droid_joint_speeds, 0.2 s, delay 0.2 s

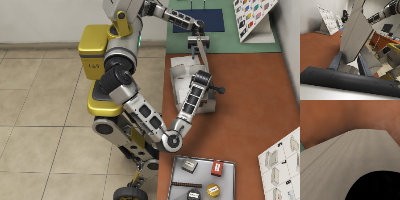R joints 42 28 -56 114 -118 89 -114, 365 -26 89, 0 38 -93, 1 -93 -38, 62. L joints 11 62 -33 89 149 -73 73, 364 224 118, 1 -99 -14, -100 -1 0, 46. Torso joints 386. Base. Camera 298 -1066 1221, -11 67 -74, 99 8 -7

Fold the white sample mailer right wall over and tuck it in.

[0.00, 0.00, 0.00, 0.02, -0.01, 0.01, 0.03, 0.44, -0.08, -0.09, -0.06, 0.15, -0.10, 0.21, -0.02, 0.58, 0.000, 0.000, 0.000, 0.00]
